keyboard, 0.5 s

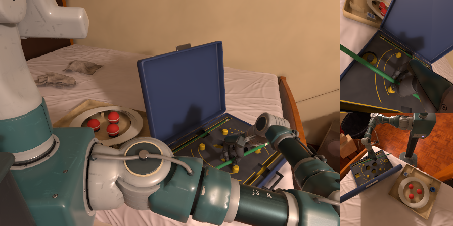R 244 561 585, 3 100 -5, -53 6 85, 6, tips 15 36 124, 24 57 126, 6 57 125, -10 42 56, -22 42 51. Base. Camera 648, 2 53 85, 100 -4 0

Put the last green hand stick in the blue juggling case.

> d102 f6 w2 i6 q9 j5 x6
